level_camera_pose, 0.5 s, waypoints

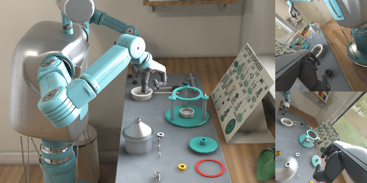R 39 592 1182, 0 100 0, 78 0 62, 13, tips 17 27 106, 17 67 108, 6 43 74. L -37 811 1805, 0 100 0, -23 0 97, 24, tips 16 -19 106, 17 -74 108, 7 -43 74. Base. Camera 865, -1 45 89, 100 3 0
R510648545500600500578500562013t500500500i500500500m500500500 L491703701500600500477500597024t500500500i500500500m500500500 B500500500

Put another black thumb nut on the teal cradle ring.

L491715701500600501477500597024
